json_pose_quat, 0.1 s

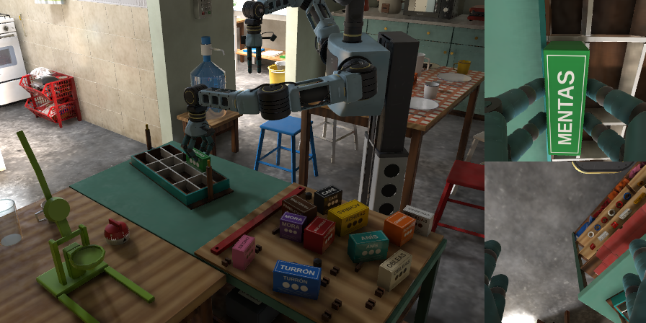R 385 -262 304, 0 0 -100, 0 100 0, 112, tips 19 -66 131, 19 66 131, -19 66 131, -19 -66 131. L 597 122 89, 4 2 -100, 77 63 5, 27, tips 19 22 130, 19 -21 131, -19 -22 131, -19 22 131. Base. Camera 431 1555 779, 1 -89 -45, -100 0 -2
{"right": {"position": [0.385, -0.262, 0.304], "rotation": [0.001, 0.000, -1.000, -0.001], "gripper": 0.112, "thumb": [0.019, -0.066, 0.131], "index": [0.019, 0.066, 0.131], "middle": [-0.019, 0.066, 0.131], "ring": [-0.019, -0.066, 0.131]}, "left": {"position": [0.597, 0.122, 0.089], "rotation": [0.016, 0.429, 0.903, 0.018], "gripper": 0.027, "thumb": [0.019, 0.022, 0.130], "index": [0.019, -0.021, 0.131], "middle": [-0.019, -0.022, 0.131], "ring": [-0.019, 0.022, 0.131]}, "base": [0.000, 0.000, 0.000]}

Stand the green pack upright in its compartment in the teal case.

{"left": {"position": [0.601, 0.123, 0.073], "rotation": [-0.003, 0.429, 0.903, 0.000], "gripper": 0.012, "thumb": [0.019, 0.008, 0.126], "index": [0.020, 0.005, 0.119], "middle": [-0.018, 0.004, 0.119], "ring": [-0.018, -0.003, 0.120]}}
